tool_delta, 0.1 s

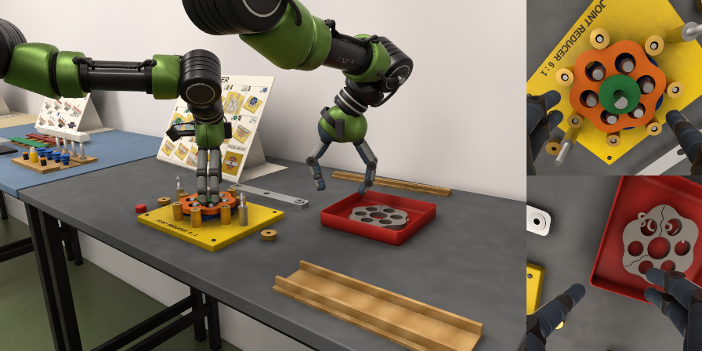R 141 268 816, 0 100 1, 96 0 -29, 64, tips 0 -40 146, 12 42 147, -12 40 147. L -113 276 857, -2 100 1, 3 -1 100, 112, tips 0 65 145, 12 -64 146, -12 -63 146. Base. Camera 1202, -1 29 96, 100 4 0

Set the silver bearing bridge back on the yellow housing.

R500500500500500500481t500509500i500488500m500491500 L490529469500500513501t500500500i500499500m500498500
